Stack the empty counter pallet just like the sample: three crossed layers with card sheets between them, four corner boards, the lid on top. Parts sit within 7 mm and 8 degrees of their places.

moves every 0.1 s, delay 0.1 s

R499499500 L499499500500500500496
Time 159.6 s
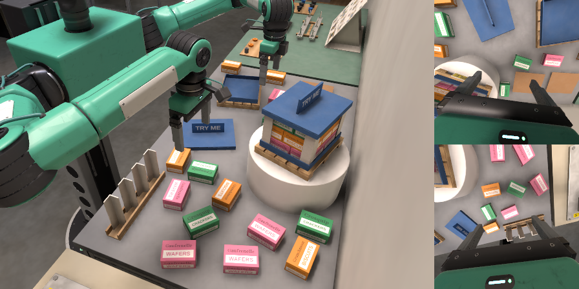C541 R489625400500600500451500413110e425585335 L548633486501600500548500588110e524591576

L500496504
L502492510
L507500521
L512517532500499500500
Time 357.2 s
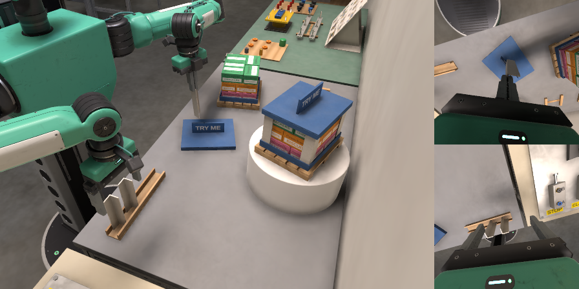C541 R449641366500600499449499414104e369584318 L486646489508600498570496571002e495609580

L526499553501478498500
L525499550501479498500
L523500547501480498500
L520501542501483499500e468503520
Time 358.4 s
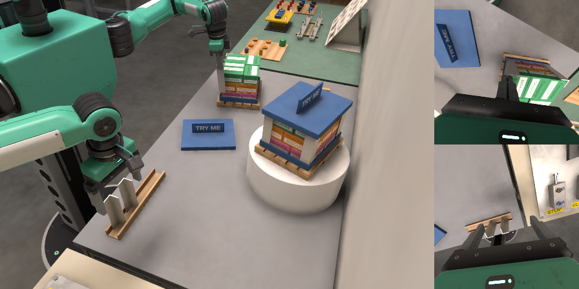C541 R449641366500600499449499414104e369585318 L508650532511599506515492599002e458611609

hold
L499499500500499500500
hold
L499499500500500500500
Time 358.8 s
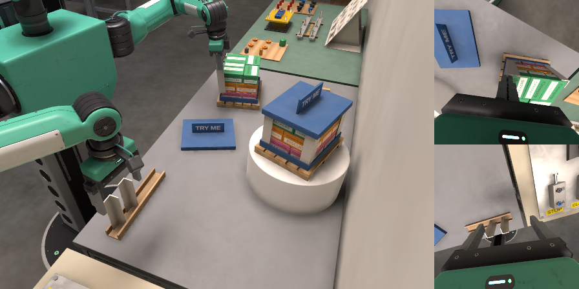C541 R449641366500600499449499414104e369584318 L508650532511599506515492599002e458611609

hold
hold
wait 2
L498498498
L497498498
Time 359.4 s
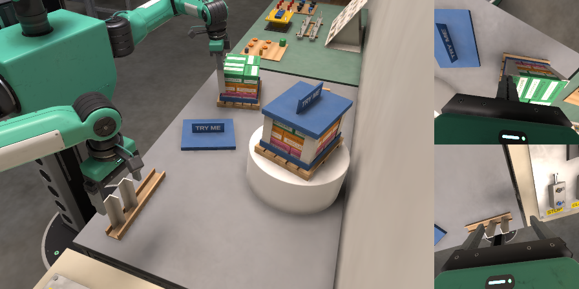C541 R449641366500600499449499414104e369584318 L508650532511599506515492599002e457611609

L498499499
hold
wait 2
L500500500499500500500
L502502501
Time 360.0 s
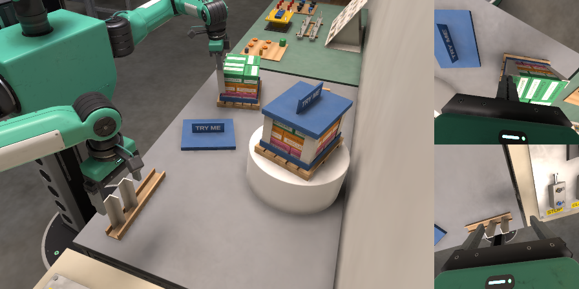C541 R449641366500600499449499414104e369584318 L508650532511599506515493599002e458611609

L503503502499500500500
L503502501499500500500
L502502501
L500503501
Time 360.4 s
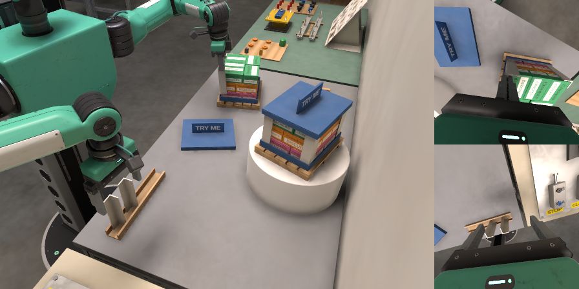C541 R449641366500600499449499414104e369584318 L510651532510599504515494599002e457611610

L499504500
L499505500
L499505500
L499504500499500500500
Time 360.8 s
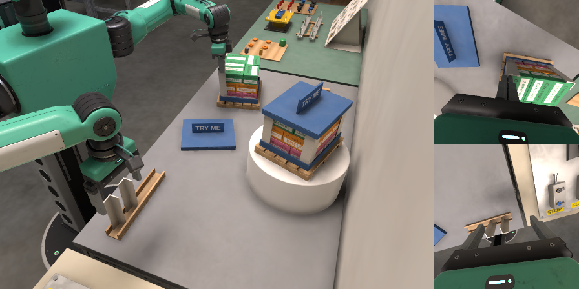C541 R449641366500600499449499414104e369584318 L510654532510599504515494599002e457611610

L500504500499500501500
L501503501499500502500
L501501501498500503500
L502499501498500504500
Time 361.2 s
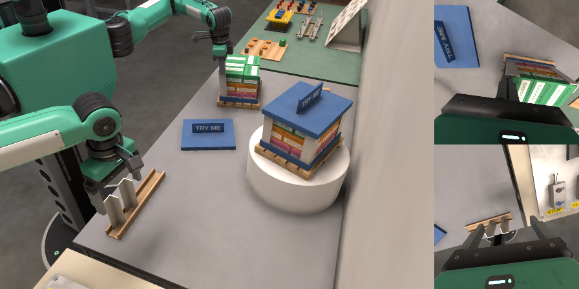C541 R449641366500600499449499414104e369584318 L511656533508600503515496599002e456611610

L502499502498500504500
L502499502497501504500
L501499501498500503500
hold
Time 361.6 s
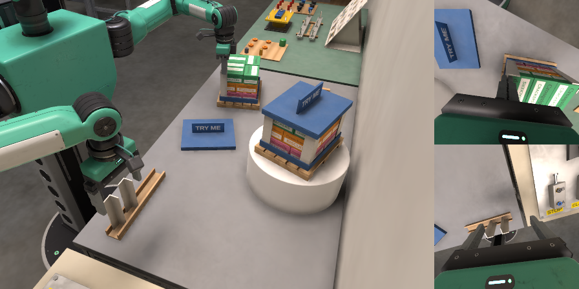C541 R449641366500600499449499414104e369585318 L512656534501600499515501599002e457610610

hold
L499499499500501500520
hold
hold
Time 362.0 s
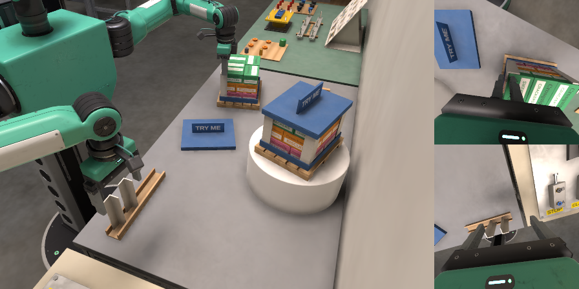C541 R449641366500600499449499414104e369584318 L513656534501600499516501599022e457610610

hold
R498499499 L498497499
R494495492 L495490493
R489490484 L491483484
R483488475 L483485469500501500500
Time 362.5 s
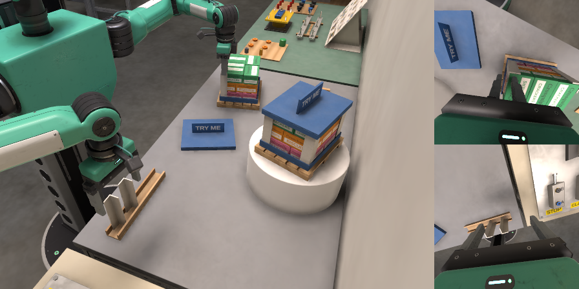C541 R448640365500600499450499414104e368585318 L512654532501600499516501599022e458610609

R480488469 L476491455501502499500
R480489468e470503496 L472497447501503500500
R482490471e474501498 L472500445500503500500
R484491476 L472501445499503500500
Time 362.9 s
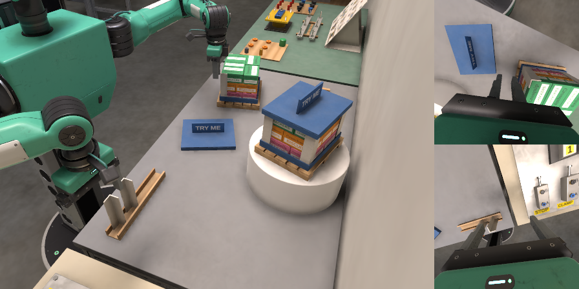C541 R441635353500600500449500414104e355586316 L503650514501600500519500598022e472610602

R486493480 L471501445499503500500
R492495488499501500500e493503500 L471501445500502500500e551497448
Re499500500 L471501445500502500500e549495441
R499499500 L472501445499503500500e544495435
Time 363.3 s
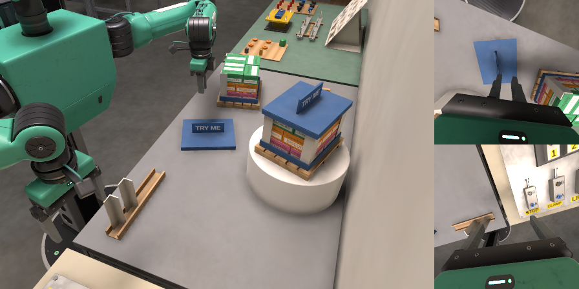C541 R435632344500600499449500414104e347588315 L490651490501600500522500597022e493610582

L472501445499503501500
L472500444499503501500
L472501444499503500500
L472501445500503500500
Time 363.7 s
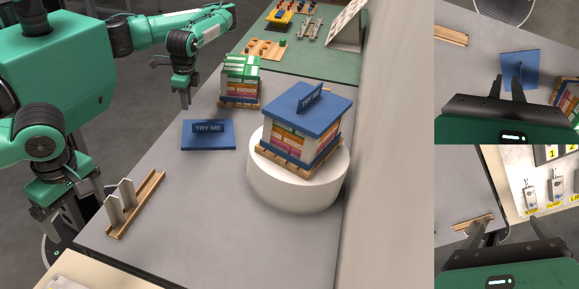C541 R435632344500600499449499414104e347588315 L477651465501600500526500596022e511609552

L472501445500503500500
L472501445499503500500e505495426
L472501444499503500500
L472500445499503500500
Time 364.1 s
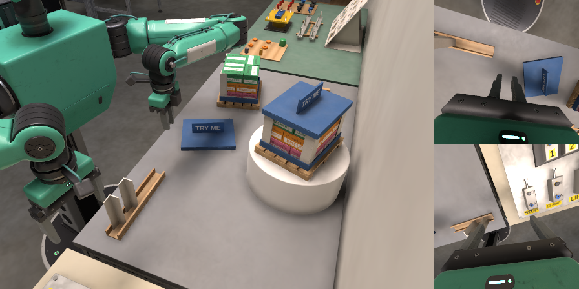C541 R435632344500600499449499414104e347588315 L465652441501600500531499595022e516607517

L472500445499503501500
L474501448499502501500
L476502451499502500500
L480502457499502500500
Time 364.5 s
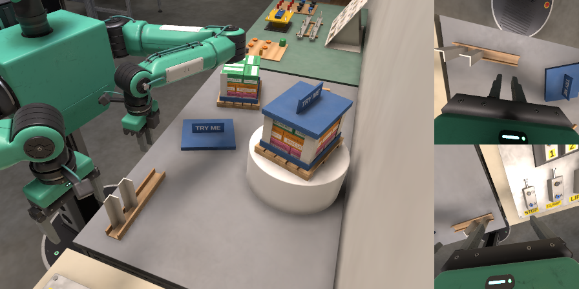C541 R435632344500600499449499414104e347588315 L452653417500600500534499594022e512606488

L483503465499502500500
L487505474
L492507482498501500500
L496506491
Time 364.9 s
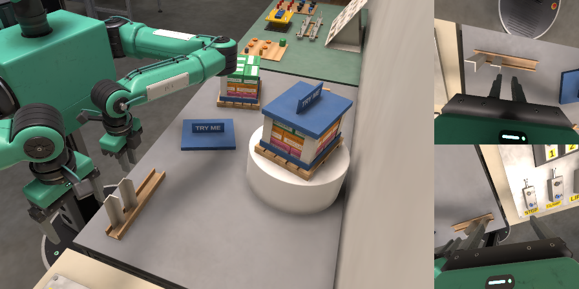C541 R435632344500600499449499414104e347588315 L444655400501600500537499593022e504607471

L499504498
L500502501
L500500502500500500500
hold
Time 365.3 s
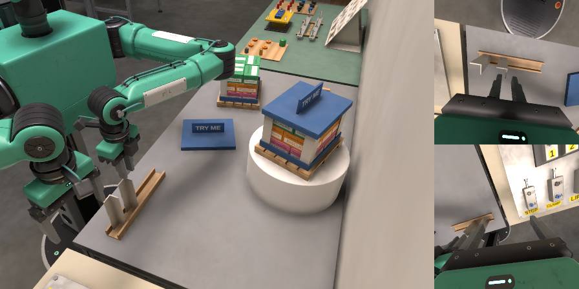C541 R435632344500600499449499414104e347588315 L443657398501600499537501593022e503608469

L500499501
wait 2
L500499502
L501499503
hold
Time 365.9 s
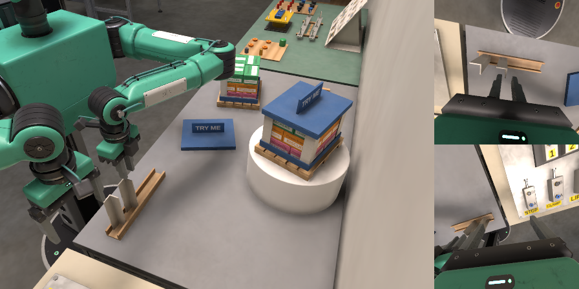C541 R435632344500600499449499414104e347588315 L443657398501600499537500593022e503608469

hold
hold
L500508500499500499495
L500516499
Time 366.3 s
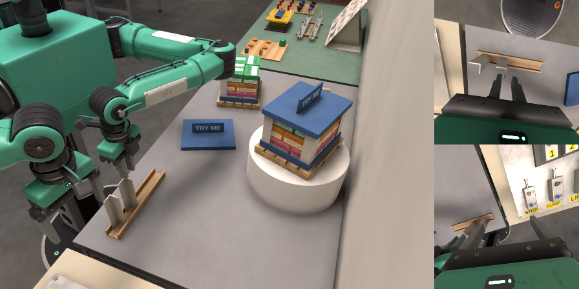C541 R435632344500600499449499414104e347588315 L443658398501600499537501593020e504608469

L500516500
L500512501e500504500
L499507501
hold
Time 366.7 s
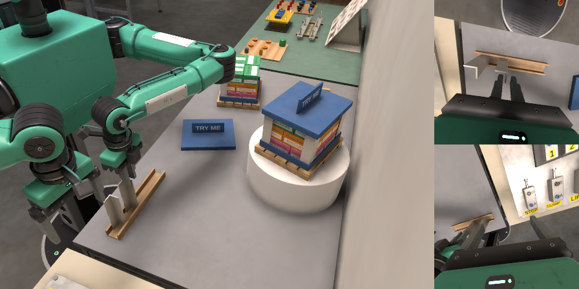C541 R435632344500600499449499414104e347588315 L443664398502600499537501593017e504611469

hold
hold
L500499502499500500483
hold
L500499502500500500500
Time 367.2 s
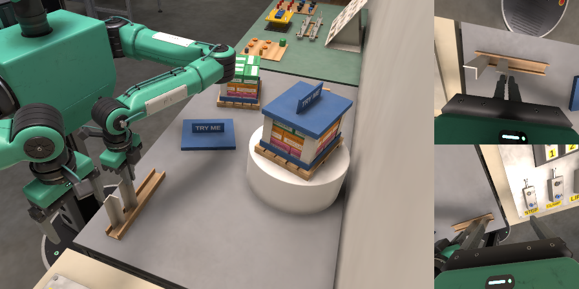C541 R435632344500600499449499414104e347588315 L443664398501600498537501593002e504611469

L500499501
L500491501
L500477501
L506472508500502500500
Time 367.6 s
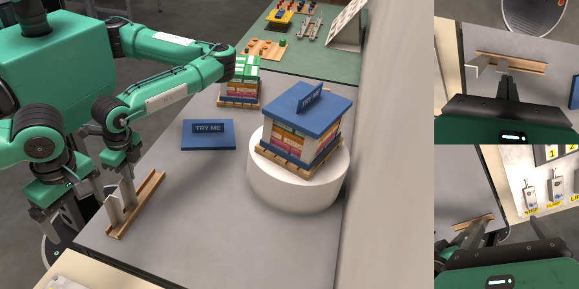C541 R435632344500600499449499414104e347588315 L443662397501600498537501593002e504611469

L516476518500504499500
L527482529499506500500
L536486536500508500500
L541489540500510500500
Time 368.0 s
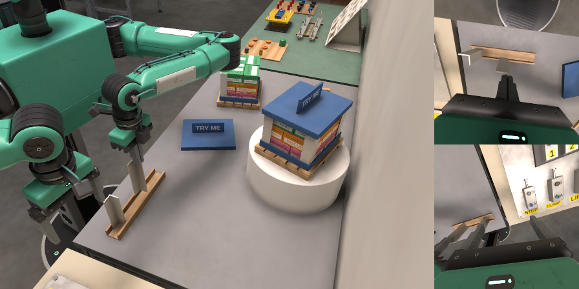C541 R435632344500600499449499414104e347588315 L452652406502600497544502590002e508606478

L545491542500511500500e516500559
L548494542500510499500e513501563
L549497541500510499500e508504561
L549499541500511500500e504506562
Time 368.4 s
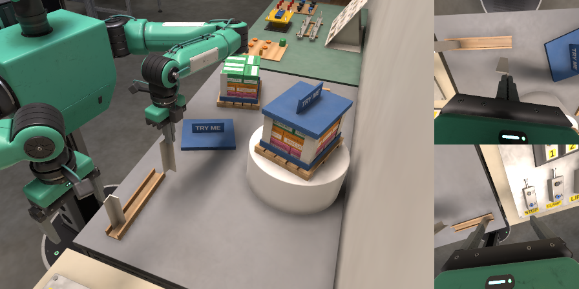C541 R435632344500600499449499414104e347588315 L473649424502600496558502582002e515606504

L550500541500511500500e500506561
L551502540500510500500e496506556
L551503540499510500500
L550503540499511499500
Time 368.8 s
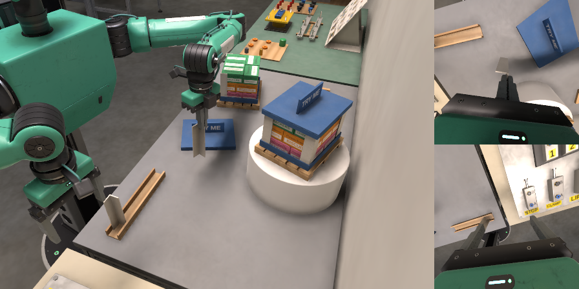C541 R435632344500600499449499414104e347588315 L496650441500600495570503571002e516609531

L547502542500511499500
L545501544500510500500
L544500546499511500500e485502542
L541499548499511499500e483500539
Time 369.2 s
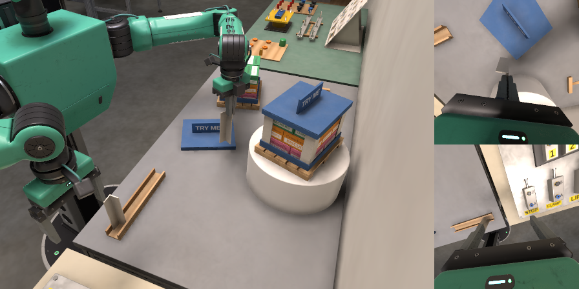C541 R435632344500600499449499414104e347588315 L517651459499600494581504559002e510612553

L538499551500511499500e482500537
L536498552500510500500e482501533
L534497553500510500500e481500530
L532497555500511500500e481500528
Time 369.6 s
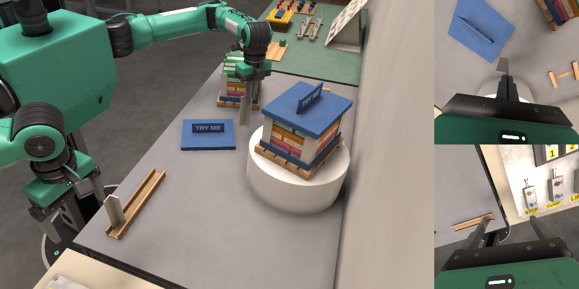C541 R435632344500600499449499414104e347588315 L535651482499600493589504545002e502612570

L530496556499511500500e481499526
L528495557499511500500
L526494557500511499500
L525495558500511499500
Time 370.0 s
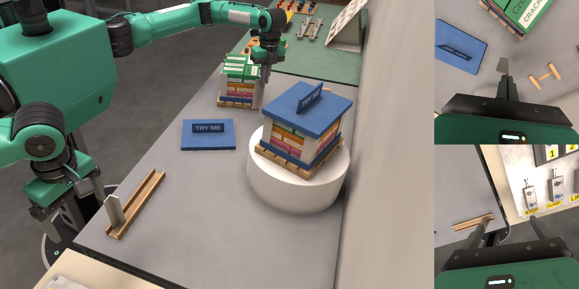C541 R435632344500600499449499414104e347588315 L549649507497600492596505529002e493611582

L524494558500511500500
L523493558500510500500
L522494559500510500500
L521494560500511499500
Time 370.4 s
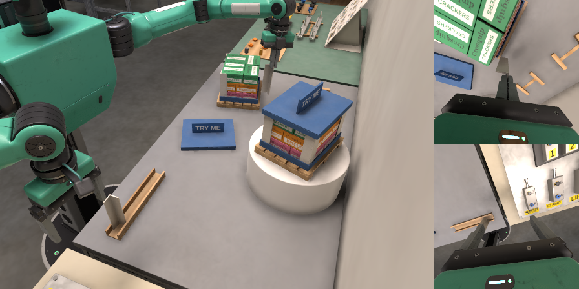C541 R435632344500600499449499414104e347588315 L560647533496600492599505514002e487611589

L519494560500511499500
L515495557500510500500
L511496553500509500500
L502498544501508500500
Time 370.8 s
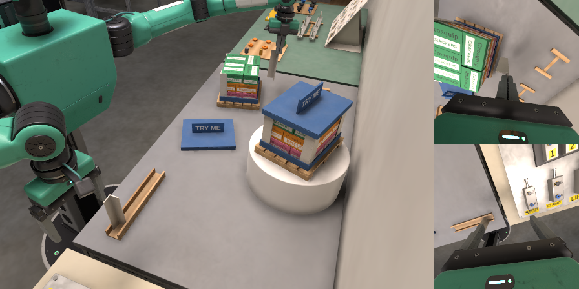C541 R435632344500600499449499414104e347588315 L568645559494599492600506498002e484611592

L490500533501507500500
L481501519500506499500
L475502506500505499500
L475504499500504500500
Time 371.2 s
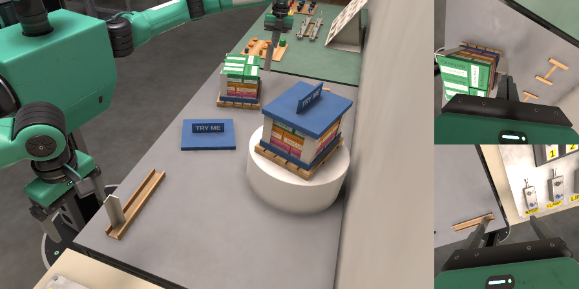C541 R435632344500600499449499414104e347588315 L564646572494600493599505488002e479611597

L480506498500502501500
L486505499500501501500
L493504499
L497502499
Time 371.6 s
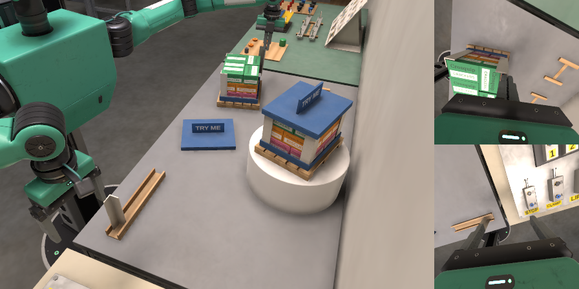C541 R435632344500600499449499414104e347588315 L556649571493600494599506484002e472610602

hold
hold
L498499500
hold
hold
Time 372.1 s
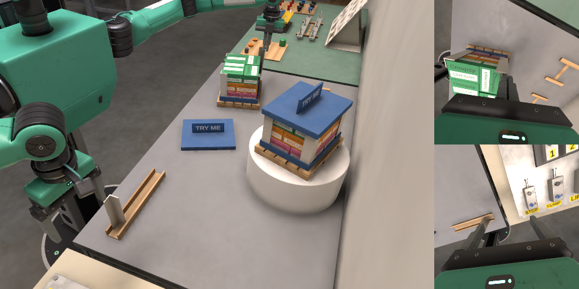C541 R435632344500600499449499414104e347588315 L556650571493600494599506485002e471610602

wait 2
L499498499
L498497498
hold
L498498499
hold
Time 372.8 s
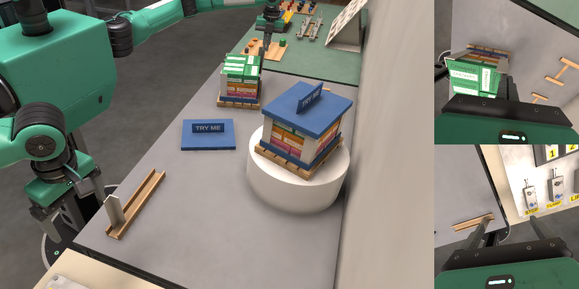C541 R435632344500600499449499414104e347588315 L556649571493600493599506485002e471610602

hold
L498499499
L496501499
L495502499
L494502499
L494502499500500499500
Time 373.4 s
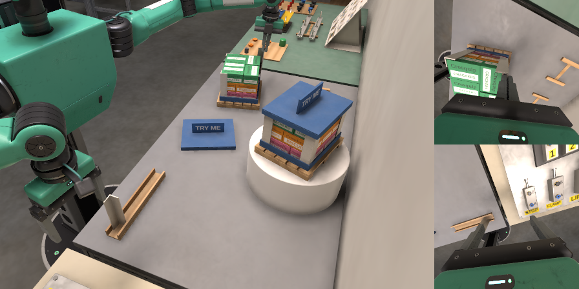C541 R435632344500600499449499414104e347588315 L555650571493600494599506485002e470610602

L496503499
L497503499
L498503499
L498504499
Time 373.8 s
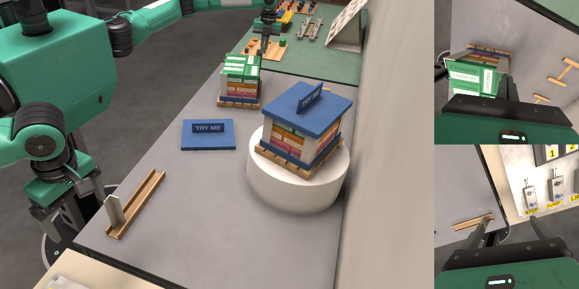C541 R435632344500600499449499414104e347588315 L554652570494600494599505485002e469610604

L498505499
L498505499
L498504499
L498503499500500499500e499503502
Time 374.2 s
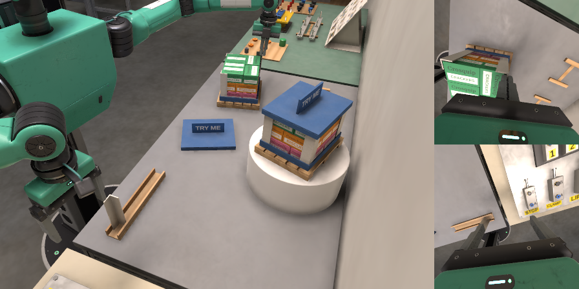C541 R435632344500600499449499414104e347588315 L553654570494600494599505484002e468610604

L496501498502500497500e497503503
L495499497503500496500e495501504
L495499497503500495500e495499504
L496499497e497500503
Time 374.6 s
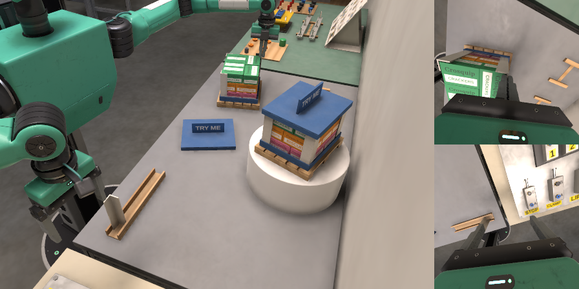C541 R435632344500600499449499414104e347588315 L553656570497600497599502484002e466611605

Le500501500
L499499499500500500500
hold
L498498499499500500520
